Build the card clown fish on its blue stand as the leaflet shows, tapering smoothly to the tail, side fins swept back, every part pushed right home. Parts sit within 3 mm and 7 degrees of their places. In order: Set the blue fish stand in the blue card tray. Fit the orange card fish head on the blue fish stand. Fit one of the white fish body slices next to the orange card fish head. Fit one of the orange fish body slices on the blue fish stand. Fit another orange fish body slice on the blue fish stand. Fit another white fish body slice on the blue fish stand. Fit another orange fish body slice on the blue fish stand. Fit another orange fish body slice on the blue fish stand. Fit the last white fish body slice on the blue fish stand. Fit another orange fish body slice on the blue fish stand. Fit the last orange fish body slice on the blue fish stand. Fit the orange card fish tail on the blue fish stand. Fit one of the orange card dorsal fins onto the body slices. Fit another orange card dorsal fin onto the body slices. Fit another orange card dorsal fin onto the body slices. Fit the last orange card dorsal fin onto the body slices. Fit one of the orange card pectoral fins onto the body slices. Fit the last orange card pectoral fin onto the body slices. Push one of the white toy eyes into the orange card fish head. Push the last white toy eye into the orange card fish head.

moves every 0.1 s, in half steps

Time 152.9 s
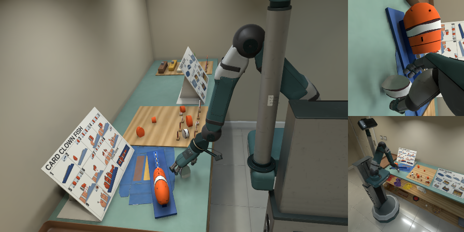C531 R495691455491588546409512460067t515508624i524590626m506589625e553555440

R500516500i500496500m500497500
Ri500496500
Rt500504500i500499500
Rt500501500i500499500
Rt500505500i500496500m500495500
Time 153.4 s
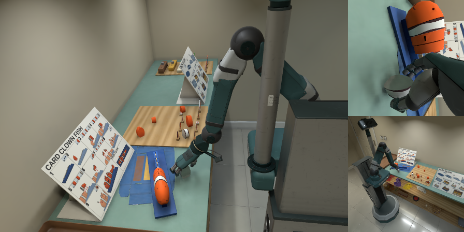C531 R495692455491588546409512460061t515510624i524586626m506586625e551556440

Rt500504500
Rt500504500i500496500m500495500
Rt500504500i500495500m500495500
Rt500504500m500495500
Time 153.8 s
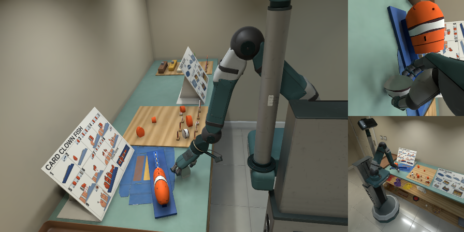C531 R495692455491588546409512460049t515515624i524580626m506579625e551556440

Rt500504500i500495500m500495500
Rt500504500i500495500m500495500
Rt500504500i500495500m500495500
Rt500499500i500498500m500499500
Rt500503499m500499499
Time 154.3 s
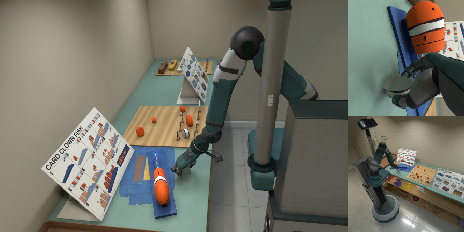C531 R495692455491588546409512460043t515517625i524575626m506574626e551556440

hold
R500502500496504498500t500505500i500498500m500498500
R497502501493510496500m500498500
R497500501487518495500t501504500
